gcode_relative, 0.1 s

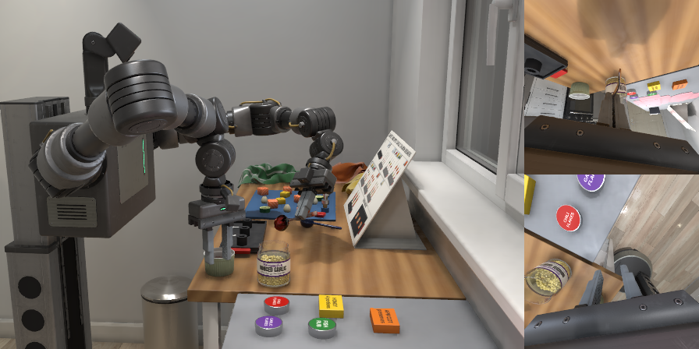R 400 -268 103, 0 0 -100, -71 -71 0, 32. L 561 3 118, -29 -65 -70, 78 -58 22, 2. Base. Camera 613 -1344 511, -11 97 -21, 99 11 0

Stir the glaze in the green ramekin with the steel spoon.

T2 G91 G1 X7.0 Y4.4 Z-13.7 A2.7 B7.4 C4.0 S0.0
